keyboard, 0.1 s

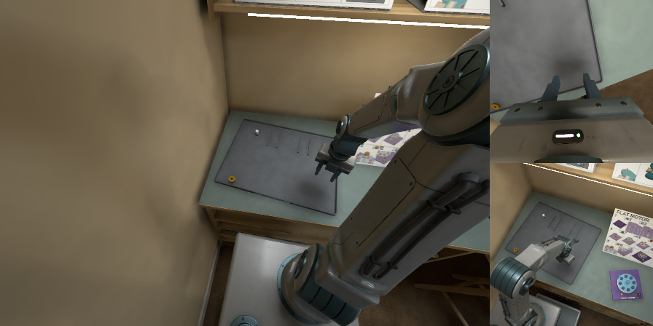R 292 566 368, 0 100 0, 85 0 -53, 46. Base. Camera 683, 0 80 60, 100 0 0

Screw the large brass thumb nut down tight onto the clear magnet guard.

> a27 w3 q2
